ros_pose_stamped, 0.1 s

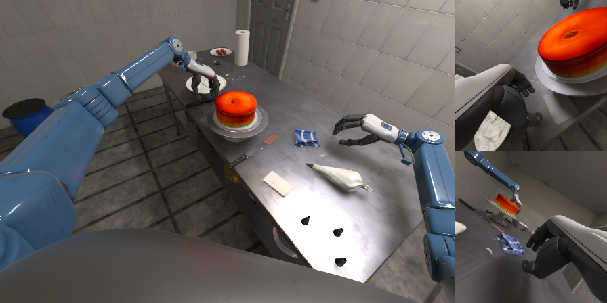R 861 -353 66, 27 61 -74, 31 67 67, 38, tips 21 36 176, 30 96 178, 5 97 178, -18 97 173, -39 100 155. L 948 331 131, 0 0 -100, -61 79 0, 60, tips 21 -26 176, 30 -107 178, 6 -107 178, -18 -108 173, -40 -111 155. Camera 137 18 653, 65 16 -75, 23 -97 0
right_pose: {position: {x: 0.8611, y: -0.3533, z: 0.0657}, orientation: {x: 0.199, y: 0.912, z: 0.353, w: 0.071}}
right_gripper: {position: 0.0384}
right_thumb: {thumb_x: 0.0214, thumb_y: 0.0364, thumb_z: 0.1762}
right_index: {index_x: 0.0297, index_y: 0.0956, index_z: 0.1785}
right_middle: {middle_x: 0.0053, middle_y: 0.0965, middle_z: 0.1779}
right_ring: {ring_x: -0.0180, ring_y: 0.0971, ring_z: 0.1727}
right_little: {little_x: -0.0390, little_y: 0.0999, little_z: 0.1551}
left_pose: {position: {x: 0.9485, y: 0.3309, z: 0.1314}, orientation: {x: -0.320, y: 0.947, z: 0.000, w: 0.001}}
left_gripper: {position: 0.0604}
left_thumb: {thumb_x: 0.0213, thumb_y: -0.0256, thumb_z: 0.1764}
left_index: {index_x: 0.0298, index_y: -0.1072, index_z: 0.1777}
left_middle: {middle_x: 0.0058, middle_y: -0.1074, middle_z: 0.1784}
left_ring: {ring_x: -0.0177, ring_y: -0.1077, ring_z: 0.1726}
left_little: {little_x: -0.0396, little_y: -0.1107, little_z: 0.1555}

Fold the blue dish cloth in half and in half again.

right_pose: {position: {x: 0.8616, y: -0.3582, z: 0.0567}, orientation: {x: 0.169, y: 0.905, z: 0.384, w: 0.066}}
right_gripper: {position: 0.0388}
right_thumb: {thumb_x: 0.0210, thumb_y: 0.0361, thumb_z: 0.1766}
right_middle: {middle_x: 0.0053, middle_y: 0.0969, middle_z: 0.1775}
right_little: {little_x: -0.0389, little_y: 0.1000, little_z: 0.1550}
left_pose: {position: {x: 0.9486, y: 0.3309, z: 0.1312}, orientation: {x: -0.320, y: 0.947, z: 0.000, w: 0.001}}
left_gripper: {position: 0.0606}
left_thumb: {thumb_x: 0.0212, thumb_y: -0.0253, thumb_z: 0.1764}
left_index: {index_x: 0.0298, index_y: -0.1069, index_z: 0.1778}
left_middle: {middle_x: 0.0058, middle_y: -0.1074, middle_z: 0.1785}
left_ring: {ring_x: -0.0177, ring_y: -0.1084, ring_z: 0.1726}
left_little: {little_x: -0.0395, little_y: -0.1111, little_z: 0.1555}
